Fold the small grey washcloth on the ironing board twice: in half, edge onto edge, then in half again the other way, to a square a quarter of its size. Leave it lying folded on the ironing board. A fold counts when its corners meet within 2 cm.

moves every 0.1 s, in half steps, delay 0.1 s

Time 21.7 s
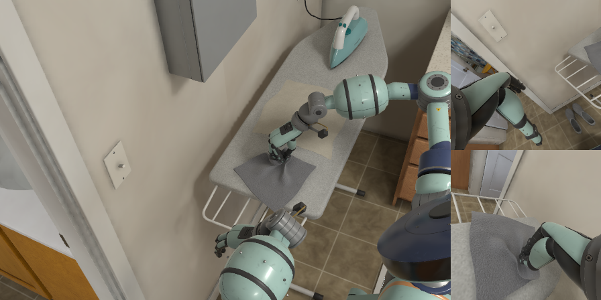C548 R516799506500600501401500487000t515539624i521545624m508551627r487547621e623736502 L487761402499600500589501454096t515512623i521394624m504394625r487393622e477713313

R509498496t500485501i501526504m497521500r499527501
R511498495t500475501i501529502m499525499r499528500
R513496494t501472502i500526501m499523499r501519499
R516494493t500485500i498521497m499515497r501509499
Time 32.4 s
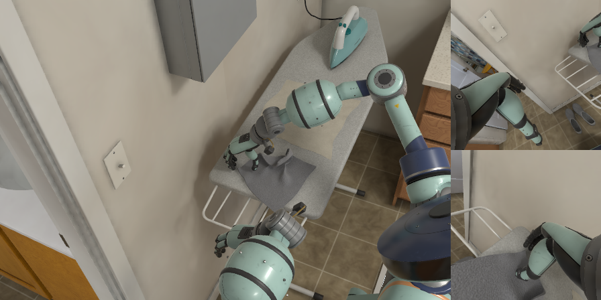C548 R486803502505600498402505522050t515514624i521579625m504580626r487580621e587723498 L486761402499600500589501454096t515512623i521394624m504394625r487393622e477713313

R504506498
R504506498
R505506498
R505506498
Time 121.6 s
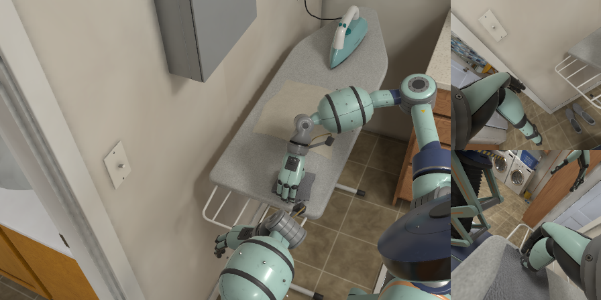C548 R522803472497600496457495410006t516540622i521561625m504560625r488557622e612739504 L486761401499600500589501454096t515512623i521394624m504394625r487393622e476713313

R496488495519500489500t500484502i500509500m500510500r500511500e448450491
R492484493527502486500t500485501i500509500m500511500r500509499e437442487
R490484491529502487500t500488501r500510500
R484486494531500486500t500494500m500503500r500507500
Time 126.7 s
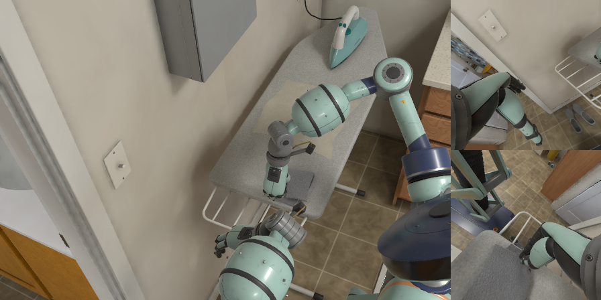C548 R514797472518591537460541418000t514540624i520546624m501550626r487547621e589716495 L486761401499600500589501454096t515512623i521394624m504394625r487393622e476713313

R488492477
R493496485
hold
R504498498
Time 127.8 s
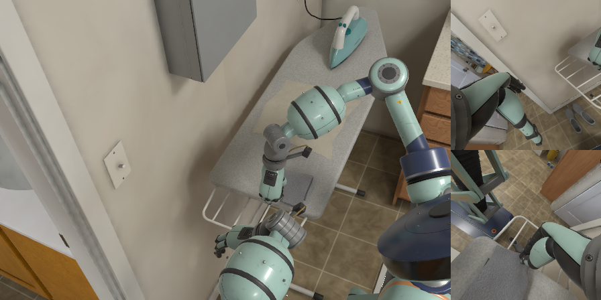C548 R512796468518592536461540417000t514540624i520546624m501550626r487547621e585714493 L486761401499600500589501454096t515512623i521394624m504394625r487393622e476713313

R517456534492502506500
R517458538492502506500
R520462544489502505500
R521468547489502505500
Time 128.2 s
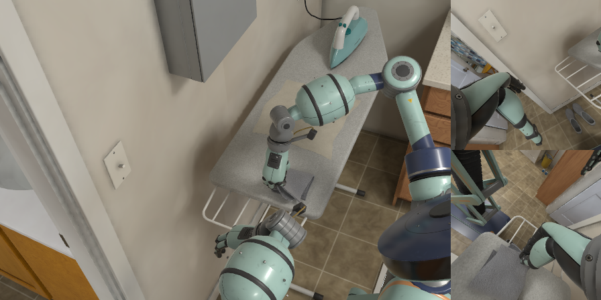C548 R515787476514594530458533415000t514540624i520546624m501550627r487547621e594716496 L486761401499600500589501454096t515512623i521394624m504394625r487393622e476713313

R524478553489502505500
R525486557489502505500
R525492557489504505500
R525494557489504505500
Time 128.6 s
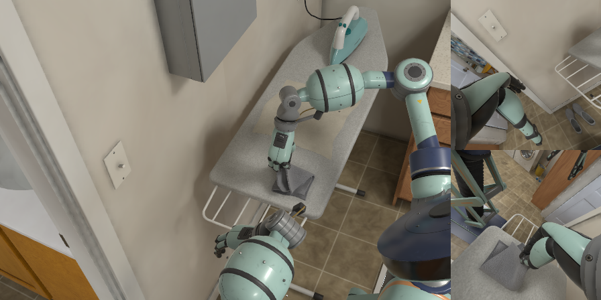C548 R519784487510597521456524413000t514540624i520546624m501550627r487547621e603722499 L486761401499600500589501454096t515512623i521394624m504394625r487393622e476713313

R523496547491502504500
R517496534495502502500
R510496517
R506498504
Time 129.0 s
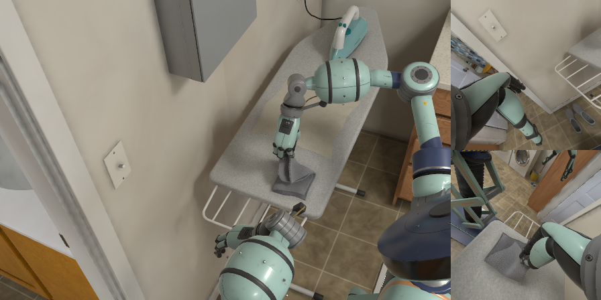C548 R522783495508598515454517413000t514540624i520546624m501550627r487547621e609727501 L486761402499600500589501454096t515512623i521394624m504394625r487393622e476713313

hold
hold
hold
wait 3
R513506518497502503500
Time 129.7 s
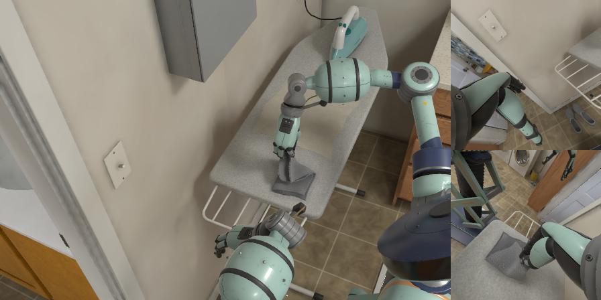C548 R522783496508598515454518413000t514540624i520546624m501550627r487547621e609727501 L486761401499600500589501454096t515512623i521394624m504394625r487393622e476713313

R522514539494502505500
R526520550491504504500
R525520550489504505500
R525522550490504507500
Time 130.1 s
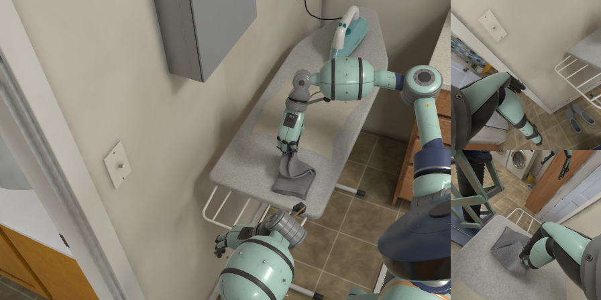C548 R525786503506599511452513413000t514540624i520546624m501551627r487547621e612730502 L486761401499600500589501454096t515512623i521394624m504394625r487393622e476713313

R526522548492504506500
R522522540493502503500
R519524533495502502500
R517526528497502503500
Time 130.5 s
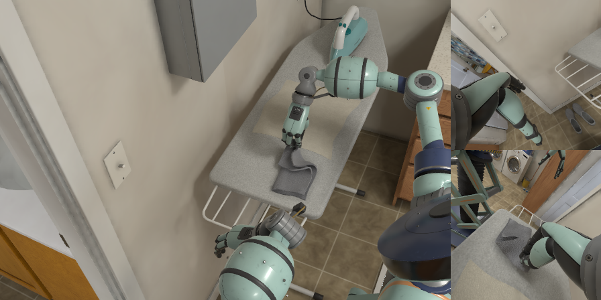C548 R530792513502600503449504414000t514540624i520546624m501551627r487547621e614735503 L486761401499600500589501454096t515512623i521394624m504394625r487393622e476713313

R516528526497502503500
R514528522
R513524518496502502500
R509512509
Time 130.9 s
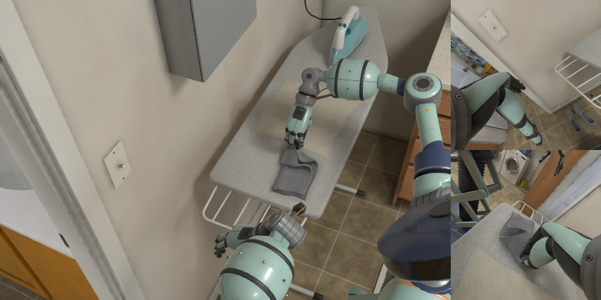C548 R532798519500600501448501414000t514540624i520546624m501551627r487547621e615738504 L486761401499600500589501454096t515512623i521394624m504394625r487393622e476713313

hold
R505498496
hold
hold
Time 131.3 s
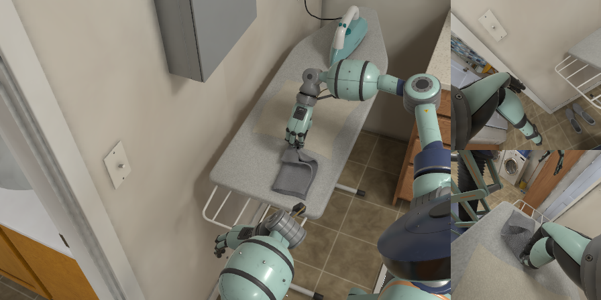C548 R532799520500600500448500415000t514540624i520546624m501551627r487547621e615739504 L486761401499600500589501454096t515512623i521394624m504394625r487393622e476713313

R504498498
R504496498500498500500
R505492496500490500500
R505486496500482500500
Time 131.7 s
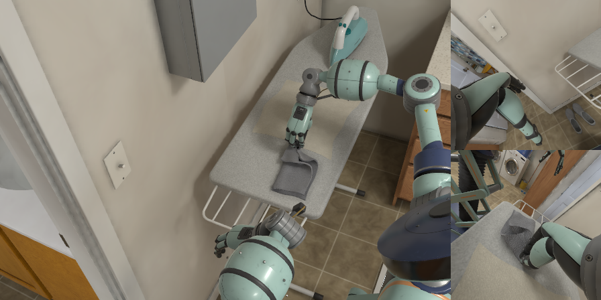C548 R532799520500600500449500414000t514540624i520546624m501551627r487547621e615739504 L486761401499600500589501454096t515512623i521394624m504394625r487393622e476713313

R506480495500474500500
R506476495500466500500
R506476493500464500500
R506480493501464497500
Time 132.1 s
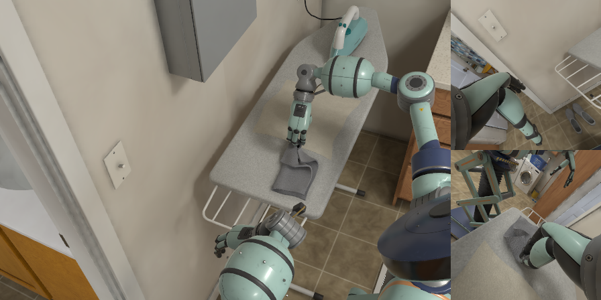C548 R533795519499600500468500405000t514541624i521547624m501551627r487547621e610737504 L486761401499600500589501454096t515512623i521394624m504394625r487393622e476713313

R506484495501464497500
R505488498500462500500
R506492499500462500500e431484492
R504496500500464500500e428484491
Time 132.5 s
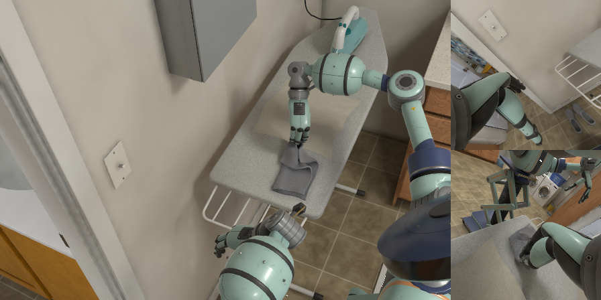C548 R533792519499600500495500400000t514541624i521547624m501550627r487547621e603735503 L486761401499600500589501454096t515512623i521394624m504394625r487393622e476713313

R503498501502464499500
R503502501502464499500
R503504501502464499500e430494490
R503506503499464498500i498482491
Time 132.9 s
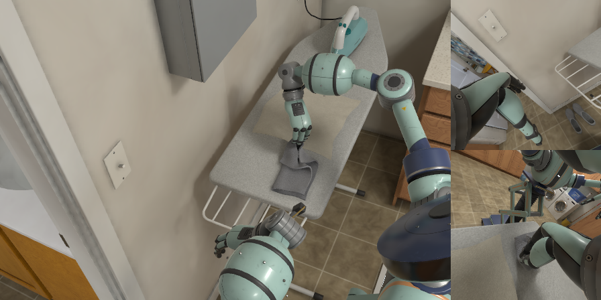C548 R533792520500600500518500402000t514541624i521547625m501550627r487547621e596732502 L486761401499600500589501454096t515512623i521394624m504394625r487393622e477713313

R503504503500468500500
R504506500502472499500
R504502500502480499500m504487493
R504500498500488500500
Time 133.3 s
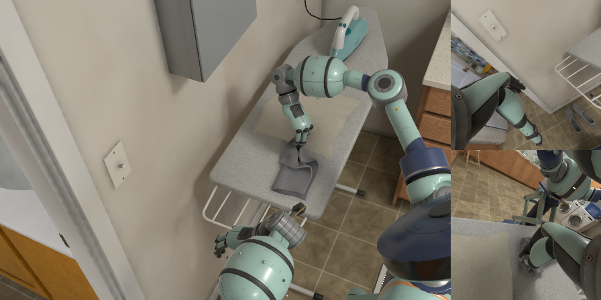C548 R533794521500600500543500410000t515542624i521548625m501550627r487547621e590731501 L486761401499600500589501454096t515512623i521394624m504394625r487393622e476713313

R504500498500494500500
hold
R505498498
hold
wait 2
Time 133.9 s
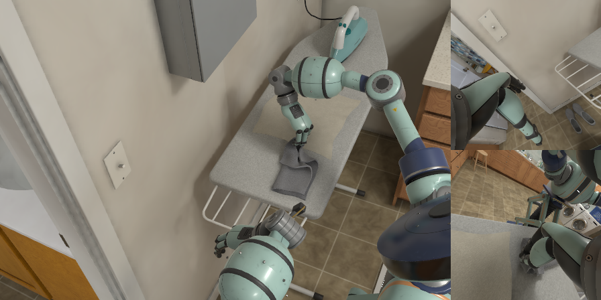C548 R533794521500600500547500412000t515542624i521548625m501550627r487547621e588731501 L486761401499600500589501454096t515512623i521394624m504394625r487393622e476713313

hold
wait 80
R504498498500502500500
R504500498500508500500
R504504498500516500500
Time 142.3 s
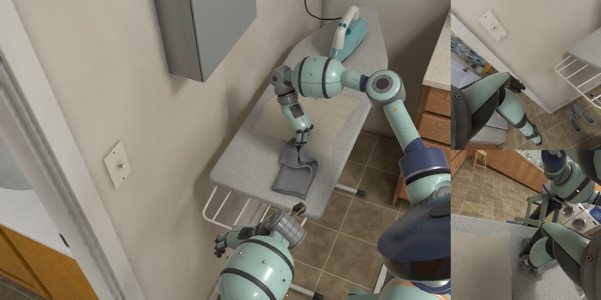C548 R533794521500600500547500411000t515542624i521548625m501550627r487547621e588731501 L486761401499600500589501454096t515512623i521394624m504394625r487393622e476713313

R504506500500524500500
R504508500500530500500
R503508501500534500500
R503510501500534500500
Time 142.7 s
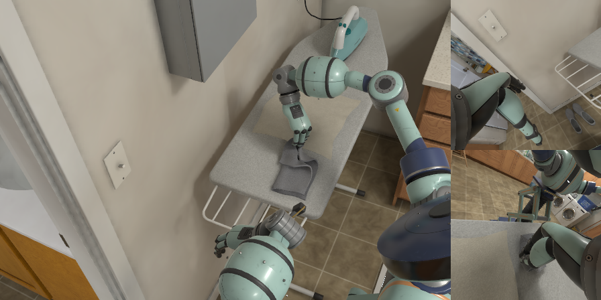C548 R533796521500600500529500404000t514542624i521547625m501550627r487547621e590732501 L486761401499600500589501454096t515512623i521394624m504394625r487393622e476713313

R503508501501530502500
R504506498501526502500
R504502498500518500500
R504502498500512500500
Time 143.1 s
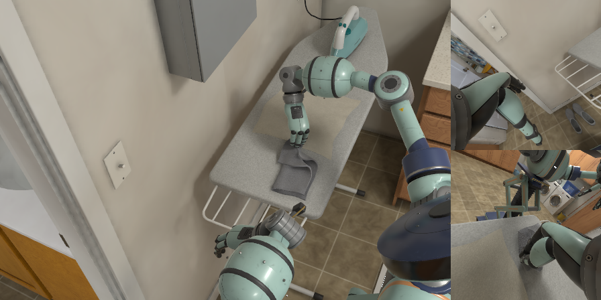C548 R533798522500600500508500400000t514542624i521547625m501551627r487547621e595733502 L486761401499600500589501454096t515512623i521394624m504394625r487393622e476713313

hold
hold
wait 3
R505498496
hold
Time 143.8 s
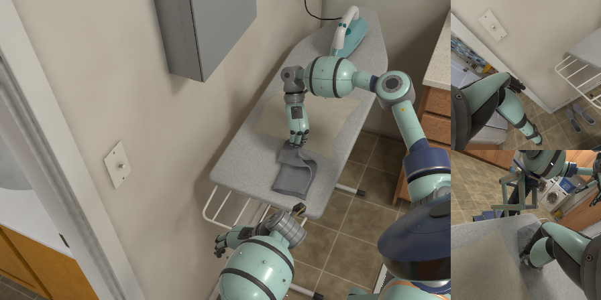C548 R532799522500600500504500400000t514542624i521547625m501551627r487547621e596734503 L486761401499600500589501454096t515512623i521394624m504394625r487393622e476713313

hold
R505496498
hold
hold
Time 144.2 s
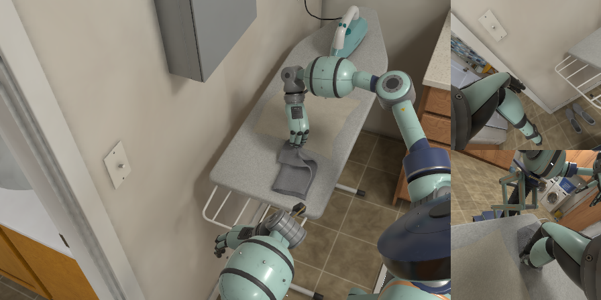C548 R533799522500600500504500400000t514542624i521547625m501551627r487547621e596734503 L486761401499600500589501454096t515512623i521394624m504394625r487393622e476713313

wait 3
Rt504528486i498483492m504488494r500501501
R506498499t503514493i499495497m503496496r500507501
R507496501t501495500i500512502m501509498r499517502
R507494501t498485501i501518501m499513499r500518500
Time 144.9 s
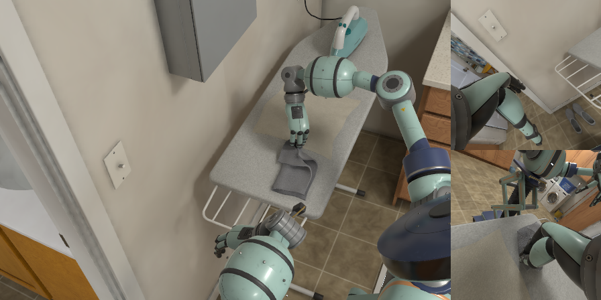C548 R533799522500600500504500400000t516541624i521549625m505552627r487551622e596734503 L486761401499600500589501454096t515512623i521394624m504394625r487393622e476713313

R507490501t499484501i501518501m500513499
R511484504500502500500t500488500i500518498m500512499
R511468504500510500500t500496500i499512497m500509499
R512452501500518500500i499508497m500506499
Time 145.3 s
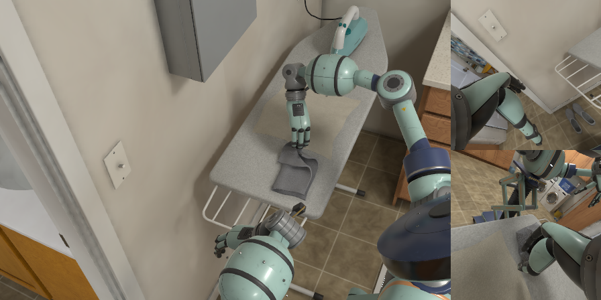C548 R534796523500600500503500400027t515526624i521568625m504568625r487567622e596733503 L486761401499600500589501454096t515512623i521394624m504394625r487393622e476713313

R508444494500522500500t500501500
R504446485500524500500i500501500m500500499
R499462478500530500500i500499501m500498500
R493482475500536500500i500497501m500497500
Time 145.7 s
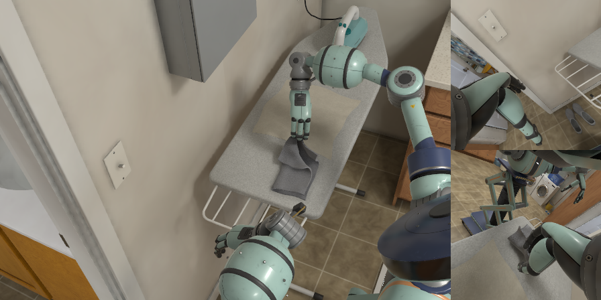C548 R534786522500600500486500401031t515526624i521573623m504572624r487567622e602730502 L486761401499600500589501454096t515512623i521394624m504394625r487393622e476713313

R488494468498538501500i500496501m500496501e505492498
R484496459498538501500i500496501m500496501
R481494452500538500500i500497501
R480494450500540500500i500498501m500497500
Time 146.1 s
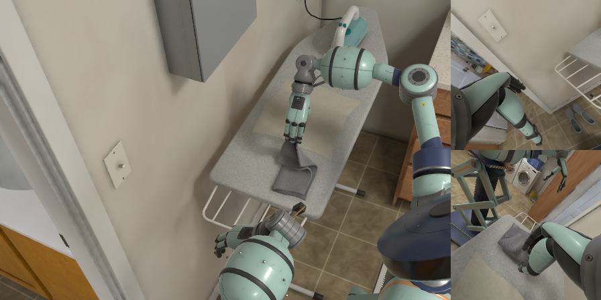C548 R530784515500600500460500409027t515527624i521568625m504568625r487567622e610729502 L486761402499600500589501454096t515512623i521394624m504394625r487393622e476713313

R481494452499540503500i500498501
R481494454499538503500m501498500
R481494452500538500500
R481494452500538500500
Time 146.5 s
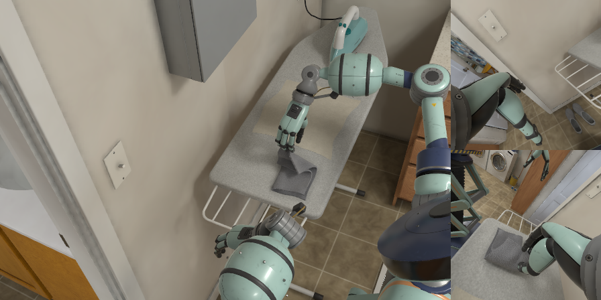C548 R526784506500600500438500421025t515527624i521566626m504567625r487567622e617729501 L486761401499600500589501454096t515512623i521394624m504394625r487393622e476713313

R485496456500534500500i500501500
R489496465499528503500m500499499
R494496476499520503500i500502500
R499498487500512500500
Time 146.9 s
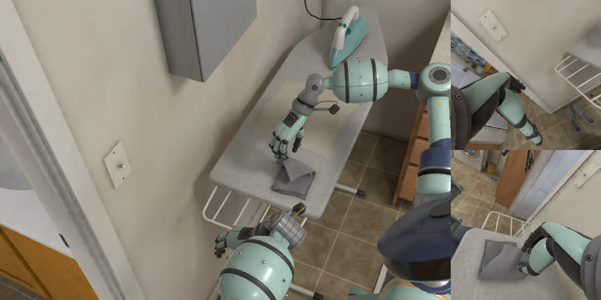C548 R521783497500600500420500441024t515527624i521565625m504566625r487567622e621728500 L486761401499600500589501454096t515512623i521394624m504394625r487393622e476713313

R501498493
Ri500502500
hold
Rm499500500
hold
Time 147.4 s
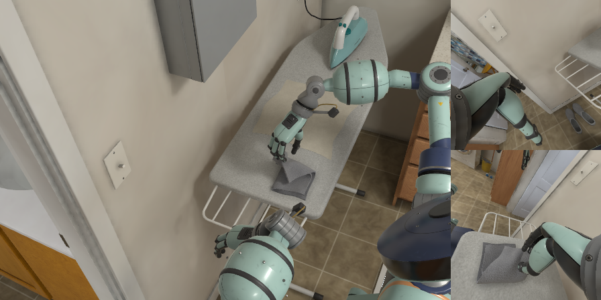C548 R520783496500600500418500443025t515527624i521567625m504566625r487567622e621727499 L486761401499600500589501454096t515512623i521394624m504394625r487393622e476713313

hold
R512498508500510500500
R520498520501520497500
R528498529502530495500i500499500m501500500
R531500534502536495500
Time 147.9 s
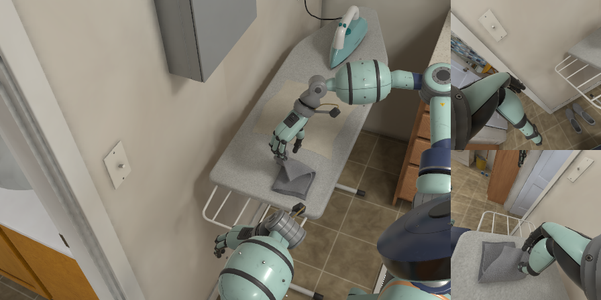C548 R522783498501600500414501449025t515527624i521567625m503566625r487567622e623728499 L486761401499600500589501454096t515512623i521394624m504394625r487393622e476713313

R531500534502538495500
R529502531503538492500m500501500
R524502524503538492500e491468491
R519504518502538495500e486460489
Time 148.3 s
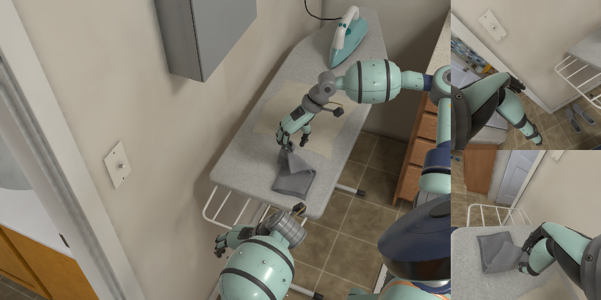C548 R527784505506600501404506474025t515527624i521566625m504567625r487567622e629729498 L486761401499600500589501454096t515512623i521394624m504394625r487393622e476713313

R515504515500538496500
R515504513500538496500
R515506513499538494500
R512506512499538494500i500501500
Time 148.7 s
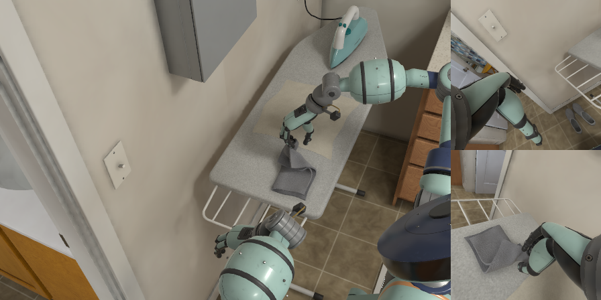C548 R529785509510600499400510502025t515527624i521566625m504567625r487567622e631723495 L486761401499600500589501454096t515512623i521394624m504394625r487393622e477713313

R511506510500538496500m500499500
R510506509500536496500
R509508509500536496500
R509510509500538496500
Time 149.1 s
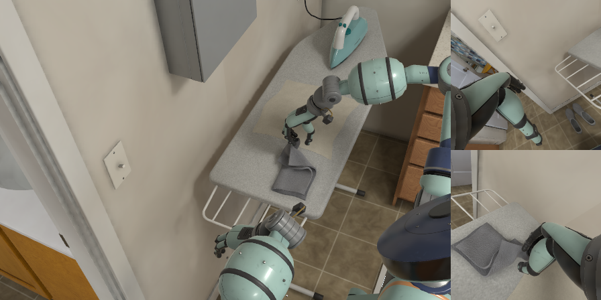C548 R531787511513599495404513526025t515527624i521567625m504568625r487567622e629714492 L486761401499600500589501454096t515512623i521394624m504394625r487393622e477713313

R509508509498538496500
R509508509498538496500i499501501e440460488
R507510510499538498500
R506512508499538498500m500498500
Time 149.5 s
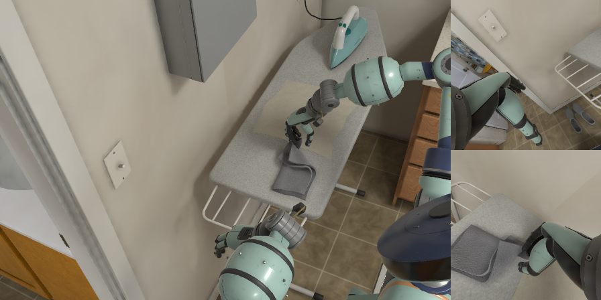C548 R532790514514598490418518554025t515527624i521567625m504567625r487567622e623705488 L486761401499600500589501454096t515512623i521394624m504394625r487393622e477713313

R506512508499538498500e450494505
R507514510499538498500e457506512
R507514510498538501500m500498499e462516519
R506512508498538501500i501501500e459512516
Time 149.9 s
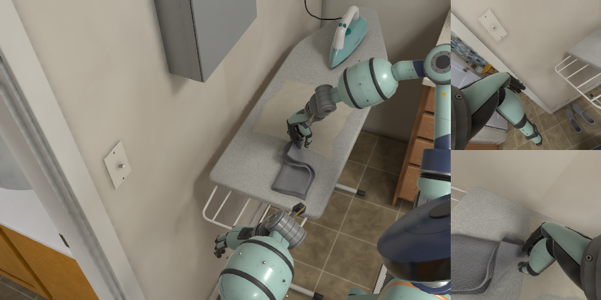C548 R532793516513598485436519574025t515527624i520566626m504567626r487567622e617701486 L486761401499600500589501454096t515512623i521394624m504394625r487393622e477713313

R505510506500536500500e455506511
R505510506499530498500i501501499e455508511
R504508505499522498500e465516515
R505504502500512500500m501499499e474518516
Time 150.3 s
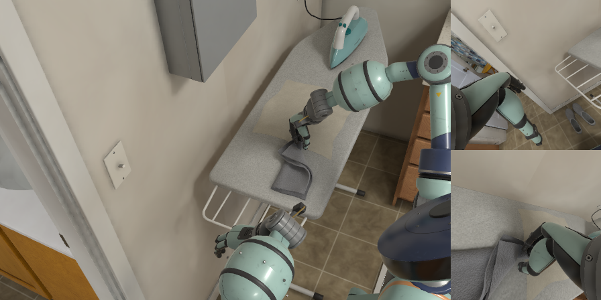C548 R533796517509598481457521588024t515527624i521566625m504566625r487567622e614702487 L486761401499600500589501454096t515512623i521394624m504394625r487393622e476713313

R504500500500506500500i500502500
R504498500500502500500i500502501
R504496498
hold
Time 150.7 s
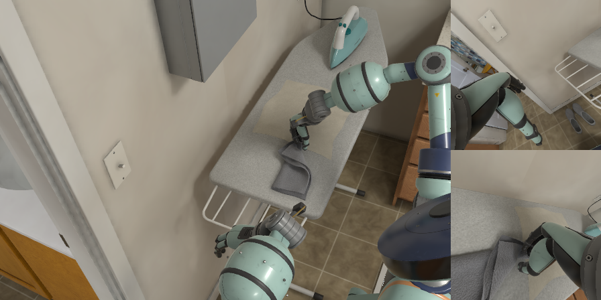C548 R533797518508598480463521590025t515527624i521567625m505566625r487567622e613704489 L486761402499600500589501454096t515512623i521394624m504394625r487393622e476713313

Rm499500500
Ri499501500
hold
R504498498
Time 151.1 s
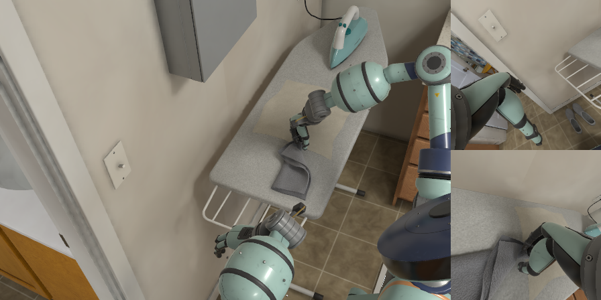C548 R533796518508598480463521590025t515527624i521567625m504567625r487567622e614704489 L486761401499600500589501454096t515512623i521394624m504394625r487393622e476713313

Rm500500501
hold
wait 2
R504496494503512503500t500497500i501504500m500503499r500504500
R501494488508524503500t500493500i501508500m500507499r500507500e463498501
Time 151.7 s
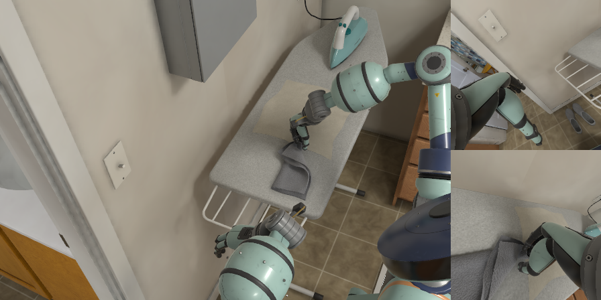C548 R533796518508598481463521590026t515527624i520567625m504567626r487567622e614704489 L486761401499600500589501454096t515512623i521394624m504394625r487393622e476713313

R498492486511530504500t500490500i501513500m500510499r500510500e463504506
R498494486510532502500t500489500i500515500m500511500r500511500e461510511
R499496487512532501500t500491500i500515499m500508500r500509499e455510511
R497500488512532503500i500511499e448510510
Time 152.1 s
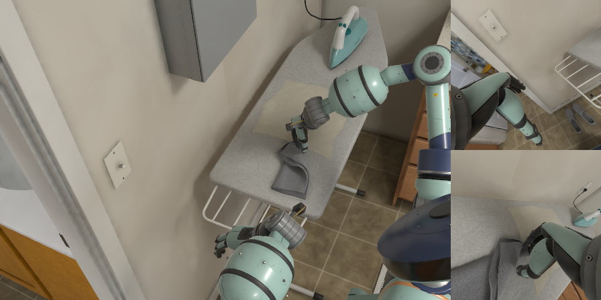C548 R532795516502599486481514597046t515518624i521579625m504577625r487577622e611703488 L486761401499600500589501454096t515512623i521394624m504394625r487393622e477713313

R496500486514530502500i499500500r500502500e443512510
R496502486515528500500i500494501e439514510
R494502487517524499500e435514507
R495504489520520500500e433516506
